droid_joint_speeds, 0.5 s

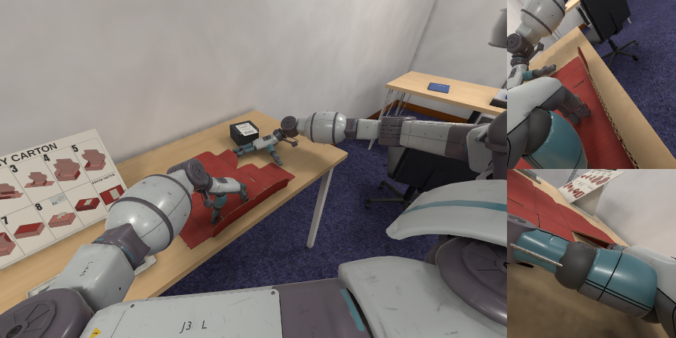R joints 89 36 -73 63 123 -43 -70, 891 -139 763, 15 32 -94, 38 86 35, 119, tips 156 9 43, 38 177 119, 6 190 125. L joints 103 57 -91 106 106 -49 -50, 652 166 839, 3 -3 -100, -8 100 -4, 119, tips 21 14 152, 30 -130 154, 6 -131 154. Torso joints 421. Base. Camera 144 453 1480, 62 -48 -62, -62 -78 -1

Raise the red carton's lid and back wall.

[0.03, -0.04, -0.04, -0.03, 0.02, -0.01, -0.02, 0.00, 0.000, 0.000, 0.000, 0.000, 0.000, 0.000, 0.001, -0.005, 0.004, 0.00, 0.00, 0.00, 0.00, 0.00, 0.00, 0.00, 0.09, 0.000, 0.000, 0.000, 0.000, 0.000, 0.000, 0.000, 0.000, 0.000, 0.001, 0.000, 0.000, 0.000]
